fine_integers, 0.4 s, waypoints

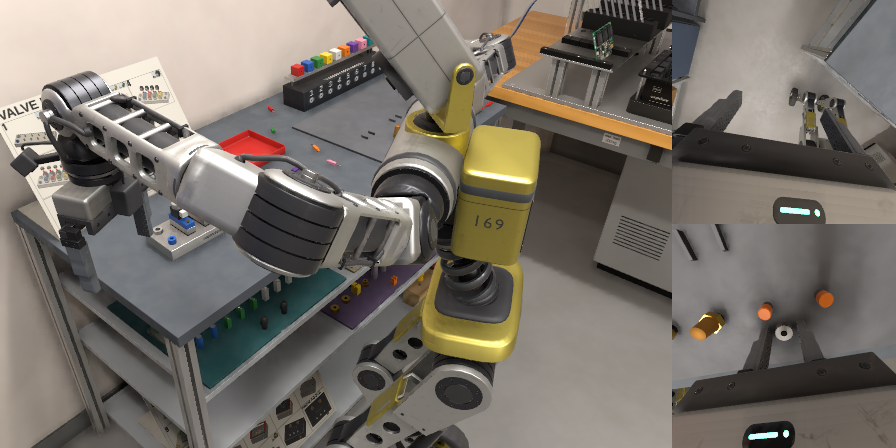R 137 -749 21, 0 0 -100, -36 -93 0, 36. L 385 383 317, 0 0 -100, 0 -100 0, 110. Base. Camera -65 878 805, 24 -77 -59, -95 -30 1
13746,-74911,2149,30894,-5682,27,3601,38461,38271,31718,-31413,-17,-9,11000,0,0,0

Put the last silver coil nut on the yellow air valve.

13680,-74899,1703,30895,-5570,-39,1474,38464,38288,31704,-31413,-19,-8,11000,-1,1,-1
